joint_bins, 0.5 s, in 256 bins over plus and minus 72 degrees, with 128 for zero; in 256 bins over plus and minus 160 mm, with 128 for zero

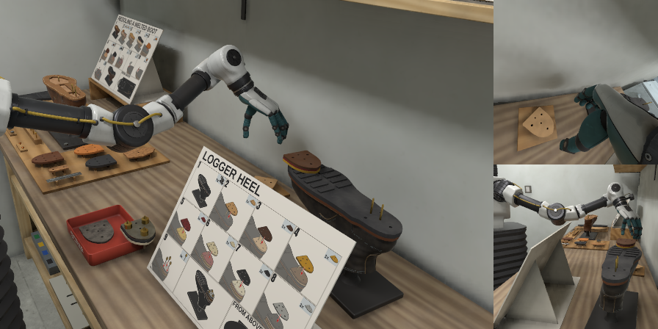R joints 52 50 53 -1 -92 58, 427 -738 194, 0 0 -100, -6 -100 0, 78, tips 15 0 125, 21 93 126, 4 94 126, -12 95 122, -28 96 107. Torso joints 326. Base. Camera -708 -776 658, 90 6 -44, 9 -100 4

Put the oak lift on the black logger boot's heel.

126 132 135 134 125 130 209 128 128 128 128 128 128 128 128 128 128 128 128 128 128 128 92 128 128 128
